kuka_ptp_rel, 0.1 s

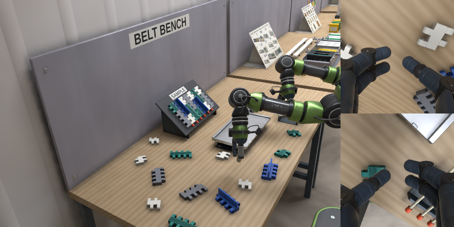R joints -22 6 98 40 -110 79, 444 0 919, 9 5 -99, 69 -72 3, 18, tips 0 -18 145, 12 17 147, -12 17 147. L joints 22 13 91 -35 -105 -90, 491 438 918, 7 -8 -99, -51 85 -10, 15, tips 0 16 144, 12 -17 146, -12 -17 146. Torso joints 719. Base. Camera 97 1408 1641, 53 -72 -45, -83 -55 -8

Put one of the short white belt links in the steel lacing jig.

R: PTP_REL {A1 -1.27, A2 -1.86, A3 0.42, A4 -0.04, A5 2.91, A6 1.94}
R: GRIP(9.0)
R: SET_thumb({thumb_x 0.0, thumb_y -6.4, thumb_z 2.9})
R: SET_index({index_x 0.0, index_y 5.6, index_z 2.1})
R: SET_middle({middle_x 0.0, middle_y 5.7, middle_z 2.1})
L: PTP_REL {A1 1.12, A2 -1.54, A3 -0.03, A4 -0.86, A5 3.83, A6 -2.01}
L: GRIP(12.4)
L: SET_thumb({thumb_x 0.0, thumb_y 7.7, thumb_z 3.2})
L: SET_index({index_x 0.0, index_y -3.5, index_z 2.6})
L: SET_middle({middle_x 0.0, middle_y -3.5, middle_z 2.6})
